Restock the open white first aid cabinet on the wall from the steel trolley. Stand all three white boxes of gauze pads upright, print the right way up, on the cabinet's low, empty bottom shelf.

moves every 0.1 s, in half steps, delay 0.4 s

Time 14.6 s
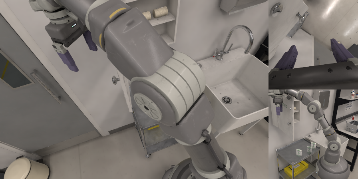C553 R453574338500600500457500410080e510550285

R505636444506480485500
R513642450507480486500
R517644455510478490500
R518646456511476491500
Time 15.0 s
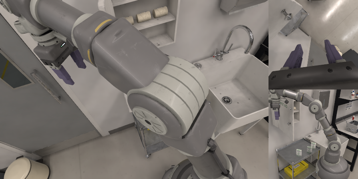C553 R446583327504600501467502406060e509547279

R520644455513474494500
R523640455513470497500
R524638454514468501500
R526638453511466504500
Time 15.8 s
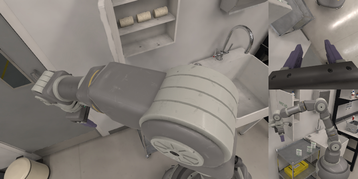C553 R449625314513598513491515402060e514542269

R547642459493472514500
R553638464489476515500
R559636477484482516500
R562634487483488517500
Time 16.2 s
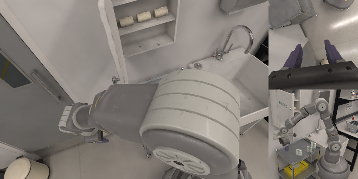C553 R454650305506598521511520403060e513542267

R565632501480498519500
R571626511477506522500
R577618524475516523500
R584608539475524526500
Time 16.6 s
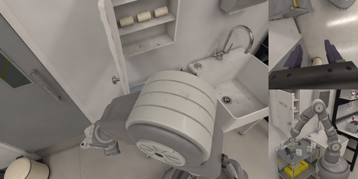C553 R462673300497599517524517404060e508545271

R586596551477532529500
R587584558481538531500
R581570563484540531500
R575560565487542531500
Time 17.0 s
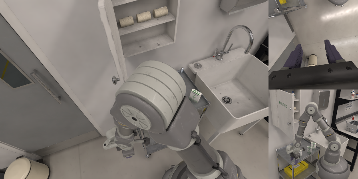C553 R473693301487599505522508403060e503554287

R570552569491542533500
R570548572496542532500
R570544575498542533500
R569540578501542533500
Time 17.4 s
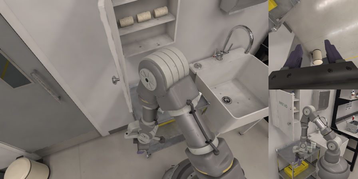C553 R486708309472596498503499400060e514567313

R572534581504542533500
R574530587507540533500
R574528589511540532500
R572526591514538533500
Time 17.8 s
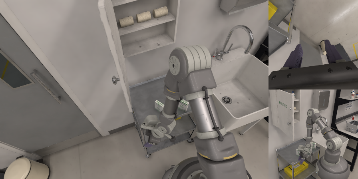C553 R497716321456590502481493402060e536580330

R572524591518538532500
R574520592521536532500
R579516596525534531500
R584512599530532530500
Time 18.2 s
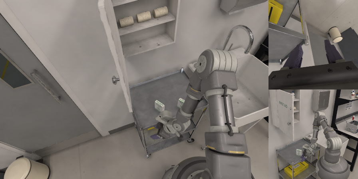C553 R508721334443580516462491408060e561592336

R585510596532528526500
R578508591531524521500
R566508577528520515500
R551506562523514512500
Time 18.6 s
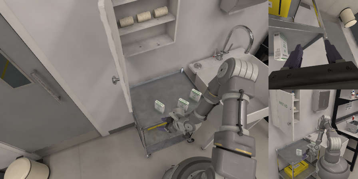C553 R519724349435567535446492416060e581604335

R536504540516510507500
R521502522
hold
hold
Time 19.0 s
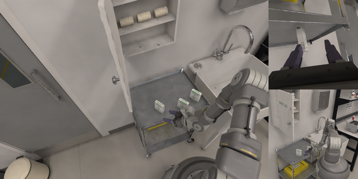C553 R531726363433551554436497424060e593614331

hold
R500500503
R492506512
R482512525
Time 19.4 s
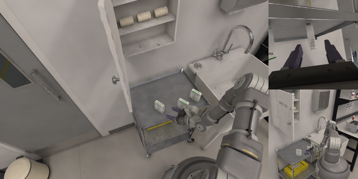C553 R536727368434545560433500426060e596618329

R466520544
R455524558500502500500
R446524563
R445522559
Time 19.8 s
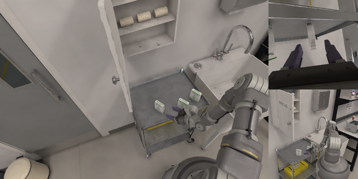C553 R535727369434545560432500426060e596619329

R449516548
R457512538
R465508529
R475504523
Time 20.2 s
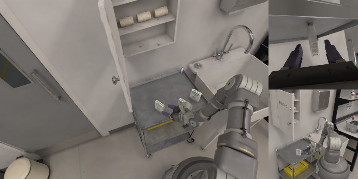C553 R528731378434545560432500427060e591623333

R483502514
hold
hold
hold
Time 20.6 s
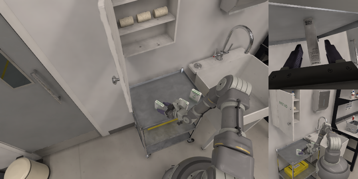C553 R522733384435545561432500427060e585626336

hold
R500500500500500500466
hold
hold
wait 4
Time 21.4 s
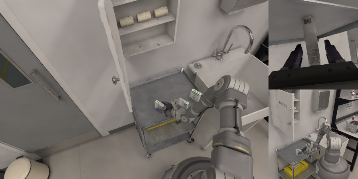C553 R520733385435545561432500427060e583627336

hold
hold
hold
R502484499
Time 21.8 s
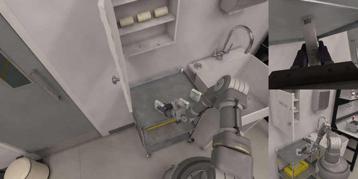C553 R520733385435545561432500427030e583627336

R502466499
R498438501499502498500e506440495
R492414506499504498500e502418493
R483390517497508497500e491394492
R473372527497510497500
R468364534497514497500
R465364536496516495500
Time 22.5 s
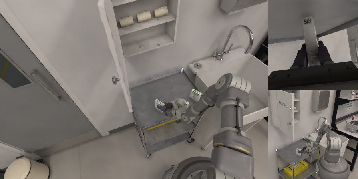C553 R520729385435545561432500427030e583623336

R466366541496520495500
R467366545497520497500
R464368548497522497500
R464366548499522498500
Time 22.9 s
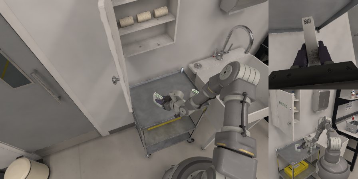C553 R518714388438547563429500430030e581605335

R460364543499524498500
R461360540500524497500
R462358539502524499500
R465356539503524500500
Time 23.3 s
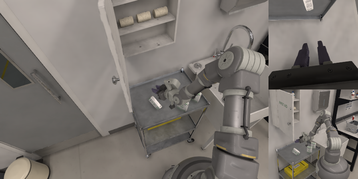C553 R512690396447550569421500439026e572585331

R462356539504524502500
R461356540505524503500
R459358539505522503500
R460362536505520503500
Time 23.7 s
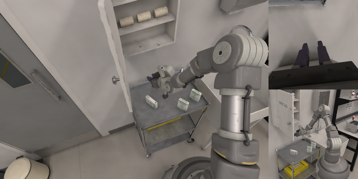C553 R506669403457551574414501449026e560568322

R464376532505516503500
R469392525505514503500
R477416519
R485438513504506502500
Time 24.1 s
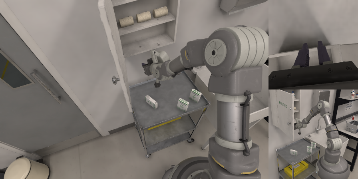C553 R500647409466549580408501461026e548556311

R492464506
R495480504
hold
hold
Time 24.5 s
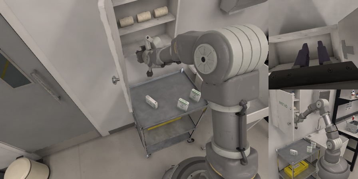C553 R495629413471546584405500468026e540550303

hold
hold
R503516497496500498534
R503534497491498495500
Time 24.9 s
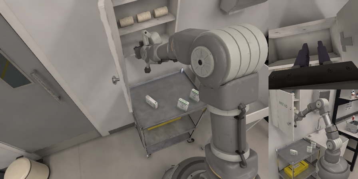C553 R494625414472545585405500469026e538549301

R503562495482494491500
R504586492477490488500
R505612491470488483500
R508632488463486481500
R509642485461484478500
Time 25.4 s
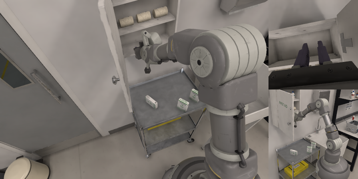C553 R494626414473546584405500469026e537550302

R510646484458482478500
R513650484457482476500
R517652486457482476500
R520654483457480476500e474584566
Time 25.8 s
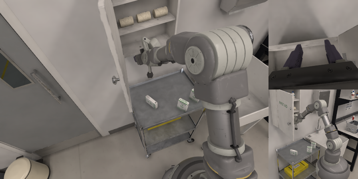C553 R495642413472561575407503463060e537554308

R522656479458482478500e473592564
R518654478458480478500e468600562
R512652477460480476500e464608561
R514648476460480476500
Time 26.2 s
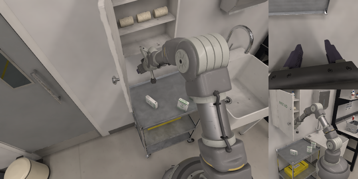C553 R497666411475579556412505453060e534564318

R517642473461482475500
R516626476465484480500
R516610479472486482500
R513586484479490487500
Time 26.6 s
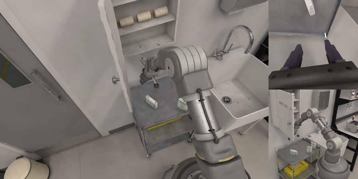C553 R499690408481592534418504443060e529579328

R511564488487492490500
R506536492
hold
R502506499
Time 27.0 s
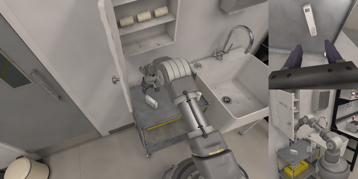C553 R501709405489598515423501436060e525597336

R500502500500500500500
hold
hold
R497514503
